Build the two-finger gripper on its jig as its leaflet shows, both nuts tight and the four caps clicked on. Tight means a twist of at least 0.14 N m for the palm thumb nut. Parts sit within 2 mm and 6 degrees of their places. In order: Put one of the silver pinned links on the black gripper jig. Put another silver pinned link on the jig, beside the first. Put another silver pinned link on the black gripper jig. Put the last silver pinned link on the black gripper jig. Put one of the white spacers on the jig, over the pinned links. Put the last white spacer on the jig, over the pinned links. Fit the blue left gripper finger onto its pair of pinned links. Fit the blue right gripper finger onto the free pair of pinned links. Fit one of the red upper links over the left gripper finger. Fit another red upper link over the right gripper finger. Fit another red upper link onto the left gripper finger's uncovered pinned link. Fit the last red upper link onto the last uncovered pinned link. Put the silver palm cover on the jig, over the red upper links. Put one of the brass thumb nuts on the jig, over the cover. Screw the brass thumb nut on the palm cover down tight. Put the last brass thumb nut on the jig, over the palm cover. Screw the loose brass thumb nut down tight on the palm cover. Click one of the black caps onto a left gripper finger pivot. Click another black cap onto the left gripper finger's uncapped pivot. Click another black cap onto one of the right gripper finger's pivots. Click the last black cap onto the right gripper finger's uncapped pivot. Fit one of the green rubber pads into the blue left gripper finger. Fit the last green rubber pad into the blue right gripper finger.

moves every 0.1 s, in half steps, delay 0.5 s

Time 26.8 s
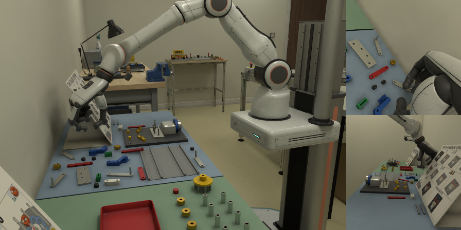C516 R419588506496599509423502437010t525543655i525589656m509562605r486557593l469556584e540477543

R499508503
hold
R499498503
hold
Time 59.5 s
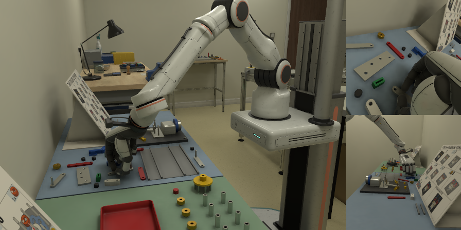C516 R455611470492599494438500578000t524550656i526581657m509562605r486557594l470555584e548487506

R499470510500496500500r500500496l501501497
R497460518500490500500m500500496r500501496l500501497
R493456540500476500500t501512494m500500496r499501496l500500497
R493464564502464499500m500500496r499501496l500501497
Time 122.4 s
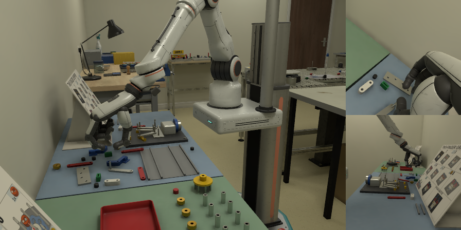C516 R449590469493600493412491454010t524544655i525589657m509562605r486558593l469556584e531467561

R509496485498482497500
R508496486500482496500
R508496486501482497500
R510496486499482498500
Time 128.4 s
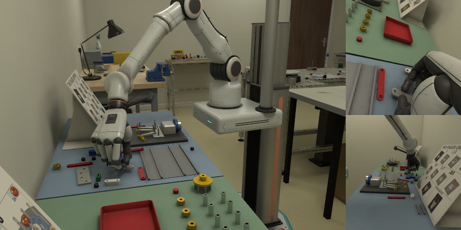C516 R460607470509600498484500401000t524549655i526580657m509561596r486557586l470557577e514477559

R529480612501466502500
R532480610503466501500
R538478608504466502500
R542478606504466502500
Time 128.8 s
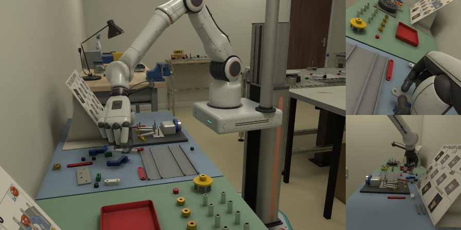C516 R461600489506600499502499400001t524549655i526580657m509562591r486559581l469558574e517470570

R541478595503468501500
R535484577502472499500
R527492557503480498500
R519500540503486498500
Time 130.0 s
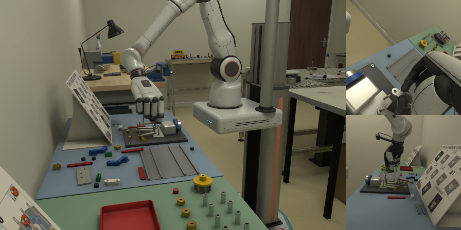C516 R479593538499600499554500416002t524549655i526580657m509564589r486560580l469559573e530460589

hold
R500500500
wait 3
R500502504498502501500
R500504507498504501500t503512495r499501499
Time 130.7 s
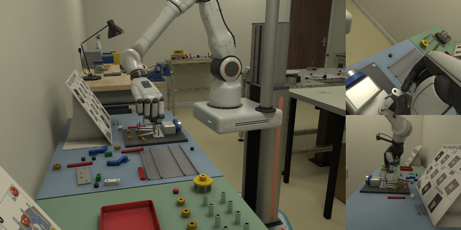C516 R479593538499600499554500416002t524549655i526580657m509564589r486560580l469559573e530460589

R500502507
R499500503
hold
hold
R501500502501492502500
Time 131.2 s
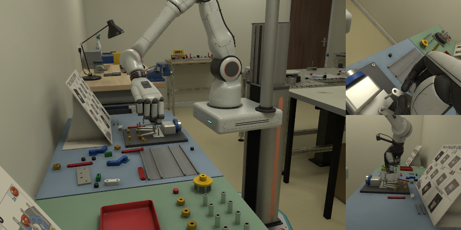C516 R479593538499600499554500416002t524549655i526580657m509564589r486560580l469559573e529460589

R503502501499486503500
R502506499501490502500
R502508499500496500500
R501506502
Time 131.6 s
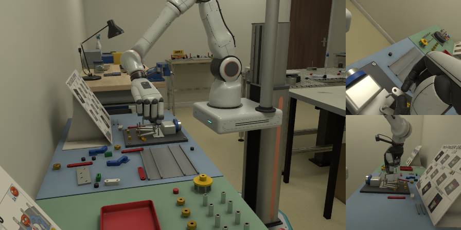C516 R479594539499600499553500415001t525549655i526580657m509564589r485561579l469559573e529460590

R502502503500500500500
hold
hold
R501500502
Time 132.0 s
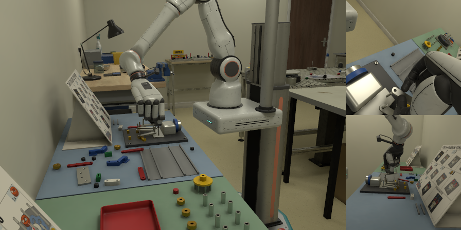C516 R479595539498600499558501419001t525549655i526580657m509564589r485561579l469559573e528460589

R501502502499498498500
R501502502
hold
hold
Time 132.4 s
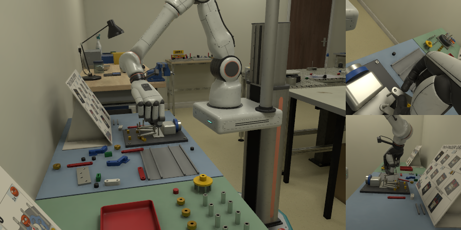C516 R479596539498600499559501419001t525549655i526580657m509564589r485561579l469559573e527460588

R501500502
R501510502e503510501
R501524502e503526501
R501536502e503538501
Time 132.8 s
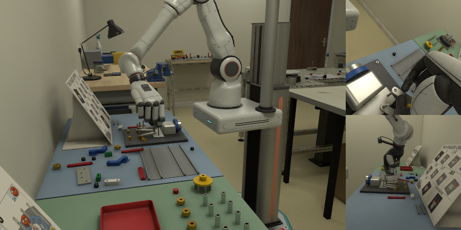C516 R479596539499600499560500420001t525549655i526580657m509564589r485561579l469559573e526461588

R501536502e503538501
R501528502e503528501
hold
hold
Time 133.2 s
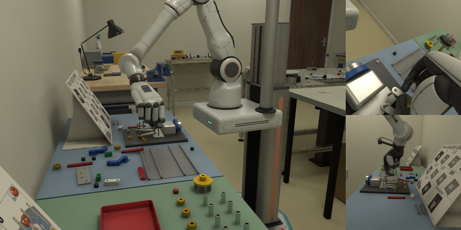C516 R479599539498600499560500420001t525549655i526580657m509564589r485561579l469559573e526464588

hold
hold
hold
R501502502501500494500
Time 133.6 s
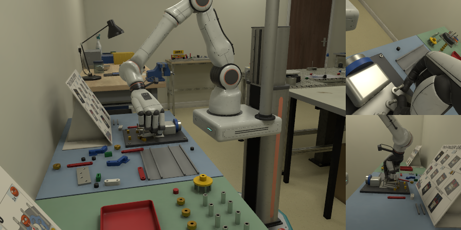C516 R479605539499600499560500420001t525549655i526580657m509564589r485561579l469559573e526470588

R499506503505502490500
R498506501507502488500
R500504500505500492500
hold
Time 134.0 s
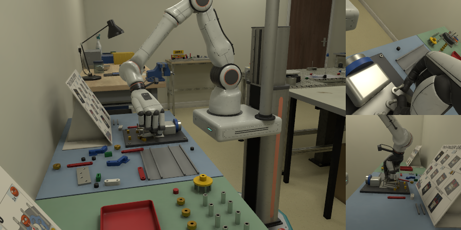C516 R479605539498600499560500420001t525549655i526580657m509564589r485561579l469559573e526470588

Rt500511495
hold
hold
R501502502t500506497i501494497
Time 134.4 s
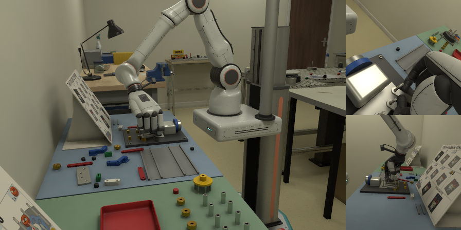C516 R479606539505600502559499419001t525549655i526580657m509564589r485561579l469559573e523472587

Rt501500500i500499500
Rt500499500i500501500
Rt501498500i500502500
Rt500497500i500503499
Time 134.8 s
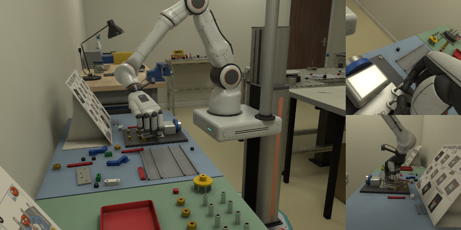C516 R479606539506600503559499419001t525550655i526580657m509564589r485561579l469559573e522472586

Rt500496501
Rt500495501
hold
Rt500495502
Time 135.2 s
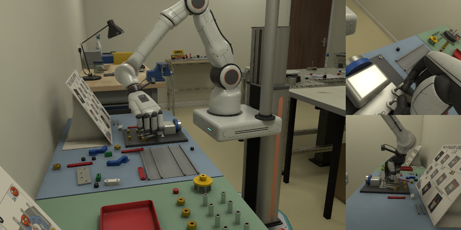C516 R479606539506600503559499419002t525549655i526581657m509564589r485561579l469559573e522472586

Rt500495502
hold
Rt500495502
hold
R499496503t500495503
R499484503e497484499
R499468503e496468500
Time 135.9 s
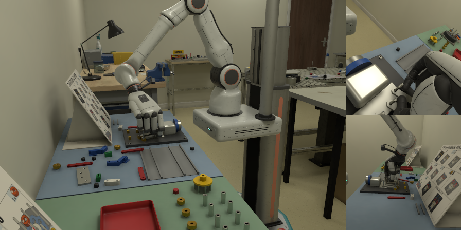C516 R479606539506600503559499419006t525546654i526584657m509564589r485561579l469559573e522472586

R501460502t500502499i500502500m500499505r500498503l501498503e497460499
R501464502t499505498m500499508r500499505l500498504e497466499
R501478502t499506498m500499508r501496507l501497508e497478499
Rm500500509r500498508l500499505
Ri500499500m500500503r500500506l501500504
Rm500500503r500501505l501500502
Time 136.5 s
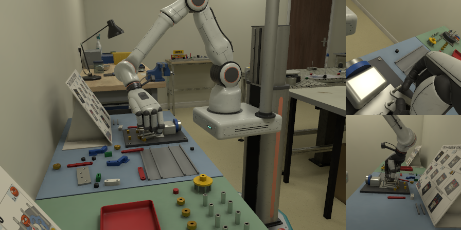C516 R479602539506600503559499419011t525542657i526584657m509564589r485561579l469559573e522468586

Rm500500503r500500503l501500502
Rr500500503l500500502
R500488500t500495500i499505500m500500503r500499502l500500502
R499470498m500500502
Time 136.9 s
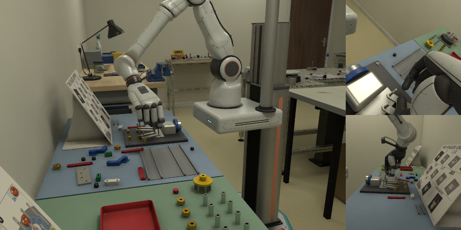C516 R479598539506600503559499419006t524547655i526586657m509563598r486557587l469556580e521463586

R487464480500504500500t500496500m500499502l501499501
R468472449500510500500l501499501
R451486420502514499500
R448500403500516500500
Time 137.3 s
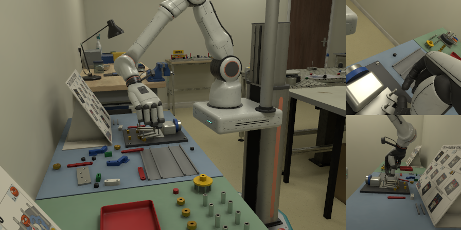C516 R479598539506600503559499419004t524548655i526585657m509562603r486558592l469557582e521463586

R449506395498518501500
R455508391498518501500
R461508390497516502500
R466510387498518504500
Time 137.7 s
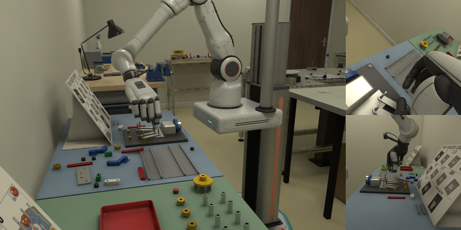C516 R475591533506600502556499417011t524543655i525590657m509562605r486557594l470556584e523463585

R470510389498518504500
R473508387496518505500
R479506385495518503500
R486504385495516503500
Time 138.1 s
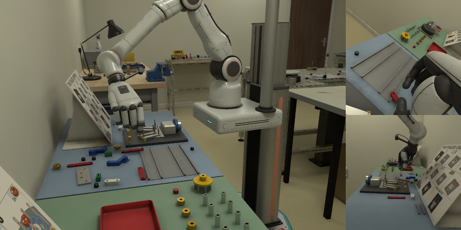C516 R462593507508600504544500410011t524543655i525590657m509562606r486557594l470555584e512472573

R491506385496516505500
R492508387496516505500
R494512402495514503500
R495518422497512502500
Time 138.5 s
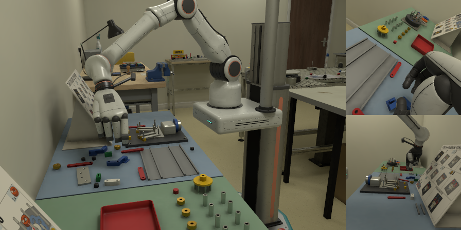C516 R455595482508600504532501405011t524543655i525590657m509562606r486557594l470555584e507481562

R499518453497508502500
R500514478495504503500
R500508496
R501504502
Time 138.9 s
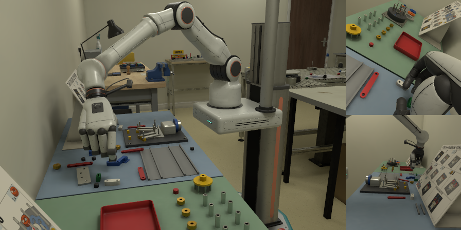C516 R453597457507600503521501402011t524543655i525590657m509562606r486557594l470555584e506491550

hold
hold
hold
hold
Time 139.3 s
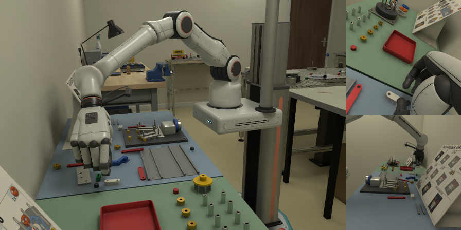C516 R452600448507600502516501401011t524543655i525590657m509562606r486557594l470555584e505495547

hold
hold
hold
R502512503
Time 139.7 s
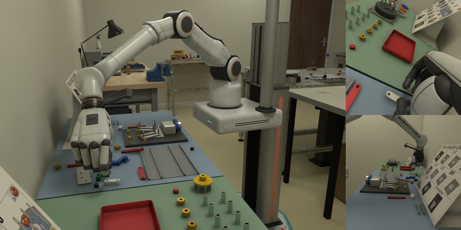C516 R452601448506600501516500401011t524543655i525590657m509562606r486557594l470555584e505495547

R502528503
R501538502
R500534500
R501524502
R501514502
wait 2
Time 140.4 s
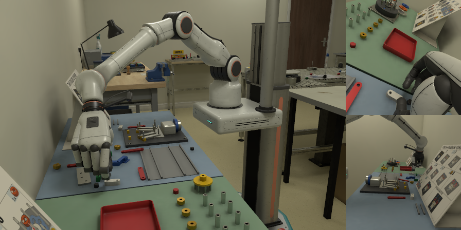C516 R452605448506600501516500401011t524543655i525590657m509562606r486557594l470555584e505496546

hold
Rt500506500i500495500
hold
Ri501495500
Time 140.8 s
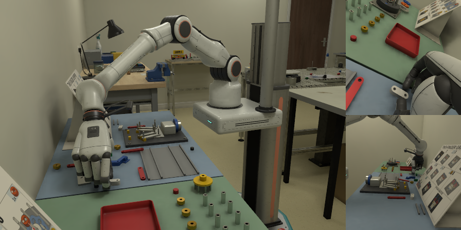C516 R452611447506600501516500401011t524543655i525590657m509562606r486557594l470555584e503499545

Rt500503500i501494500
Ri501494500
Rt500497500i500499500
Rt501502498i501496497m500500498r500500499l500500499
